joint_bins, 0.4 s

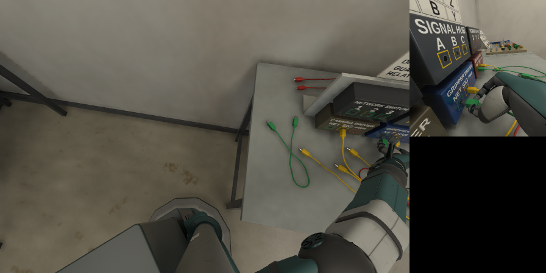R joints -90 66 57 -1 63, 30 841 49, -53 54 -66, 72 70 -1, 2, tips 17 35 122, 17 59 123, 7 45 63. Torso joints 598. Base. Head 149 69. Camera -108 202 674, -31 19 -93, 51 86 0

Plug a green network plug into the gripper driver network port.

127 130 123 133 129 0 128 128 128 128 128 128 128 128 128 128 128 128 128 128 128
